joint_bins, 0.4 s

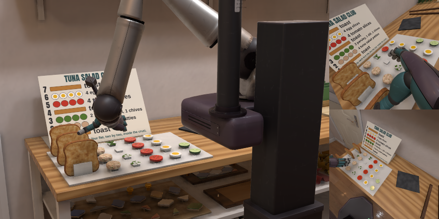R joints -63 53 8 110 95 -67 45, 396 333 153, 71 33 -62, 42 -91 0, 96, tips 15 -29 113, 21 122 113, 4 123 115, -13 123 111, -29 119 90. Torso joints 855. Base. Camera -831 708 529, 87 -44 -24, -45 -89 -1

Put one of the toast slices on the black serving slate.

108 168 136 62 177 78 138 255 128 128 128 128 128 128 128 128 128 128 128 128 128 128 128 128 128 128 128
